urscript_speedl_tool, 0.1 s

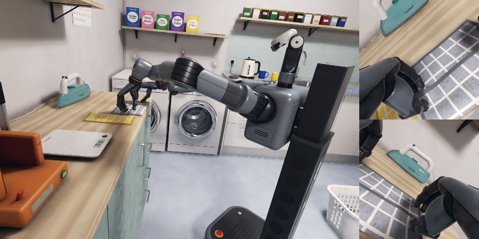R -207 353 1188, -43 90 4, -90 -43 9, 23, tips 17 27 124, 25 66 124, 6 67 124, -14 67 121. L -222 353 1011, 21 98 -2, 97 -21 -8, 23, tips 17 -27 124, 25 -67 124, 6 -66 124, -14 -67 121. Camera 1282, 3 36 93, 100 -9 0

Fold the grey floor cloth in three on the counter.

speedl(in_tool([-0.003, 0.030, -0.092, -0.17, -0.01, -0.01]), a=5) # right
rq_move(184) # right
set_thumb([-0.002, -0.029, 0.000]) # right
set_index([-0.001, 0.042, 0.000]) # right
set_middle([0.000, 0.025, -0.003]) # right
set_ring([0.003, 0.036, -0.001]) # right
speedl(in_tool([-0.003, 0.002, -0.047, 0.19, -0.06, -0.01]), a=5) # left
rq_move(186) # left
set_thumb([0.001, 0.026, 0.000]) # left
set_index([0.000, -0.024, -0.005]) # left
set_middle([0.000, -0.032, 0.000]) # left
set_ring([0.001, -0.031, 0.002]) # left
